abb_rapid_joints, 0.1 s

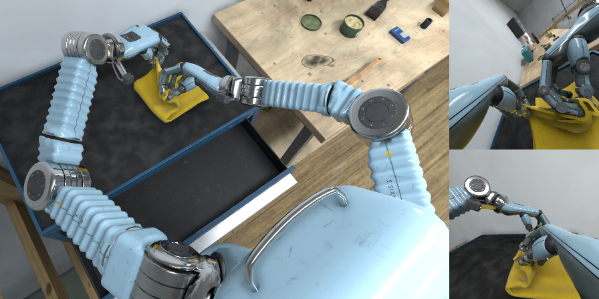R joints 103 13 -113 70 -109 -16 -90, 496 321 1043, -48 55 -68, 68 73 11, 0, tips 15 83 125, 25 98 127, 6 100 127, -11 92 123, -28 95 106. L joints 30 62 0 82 82 -64 -25, 594 380 1046, 4 -3 -100, -89 45 -5, 0, tips 15 -78 127, 22 -95 127, 7 -93 127, -11 -90 122, -28 -93 106. Torso joints 441. Camera 64 152 1709, 41 -1 -91, 17 -98 9
T_ROB_R: MoveAbsJ [103.4,12.9,-113.1,69.5,-108.8,-16.1,-89.7], vmax, fine, tool0;
T_ROB_R: g_MoveTo 0.0;
T_ROB_R: Set_thumb [15.2,83.1,125.0];
T_ROB_R: Set_index [24.6,98.2,127.1];
T_ROB_R: Set_middle [6.3,99.6,127.4];
T_ROB_R: Set_ring [-11.1,92.2,122.7];
T_ROB_R: Set_little [-27.6,95.0,106.4];
T_ROB_L: MoveAbsJ [29.6,62.0,-0.2,82.5,82.0,-64.4,-25.2], vmax, fine, tool0;
T_ROB_L: g_MoveTo 0.0;
T_ROB_L: Set_thumb [14.6,-78.0,126.6];
T_ROB_L: Set_index [21.9,-95.0,126.7];
T_ROB_L: Set_middle [6.8,-93.5,126.8];
T_ROB_L: Set_ring [-11.1,-90.2,122.2];
T_ROB_L: Set_little [-27.6,-93.1,106.4];
Set_torso [440.7];

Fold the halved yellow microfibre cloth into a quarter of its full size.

T_ROB_R: MoveAbsJ [102.2,10.6,-120.1,62.9,-112.4,-26.5,-79.4], vmax, fine, tool0;
T_ROB_R: Set_thumb [18.9,103.0,115.7];
T_ROB_R: Set_index [22.8,83.1,122.7];
T_ROB_R: Set_middle [5.9,89.9,124.6];
T_ROB_R: Set_ring [-11.1,93.0,122.6];
T_ROB_R: Set_little [-27.5,95.7,106.3];
T_ROB_L: MoveAbsJ [31.9,59.1,-3.5,80.1,79.1,-62.8,-25.4], vmax, fine, tool0;
T_ROB_L: Set_thumb [18.4,-103.1,115.3];
T_ROB_L: Set_index [21.6,-79.0,121.5];
T_ROB_L: Set_middle [5.3,-84.2,124.3];
T_ROB_L: Set_ring [-11.1,-91.0,122.3];
T_ROB_L: Set_little [-27.6,-93.8,106.3];
